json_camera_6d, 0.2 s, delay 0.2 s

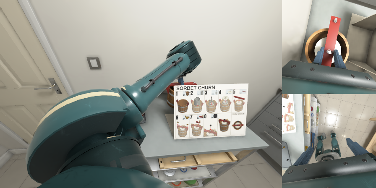R 320 133 47, 0 82 57, 47 50 -73, 110. L 291 -82 685, 40 73 54, 8 57 -82, 32. Base. Head 62 35. Camera 512, 0 -82 -57
{"right": {"position": [0.320, 0.133, 0.047], "rotation": [0.884, -0.265, 0.385, 0.468, 0.502, -0.727], "gripper": 0.110}, "left": {"position": [0.291, -0.082, 0.685], "rotation": [0.911, -0.375, -0.171, 0.078, 0.565, -0.821], "gripper": 0.032}, "base": [0.000, 0.000, 0.000], "head": [1.084, 0.602]}

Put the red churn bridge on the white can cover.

{"right": {"position": [0.320, 0.133, 0.047], "rotation": [0.884, -0.265, 0.385, 0.468, 0.503, -0.727], "gripper": 0.110}, "left": {"position": [0.291, -0.081, 0.686], "rotation": [0.911, -0.375, -0.171, 0.079, 0.566, -0.821], "gripper": 0.050}, "base": [0.000, 0.000, 0.000], "head": [1.083, 0.602]}
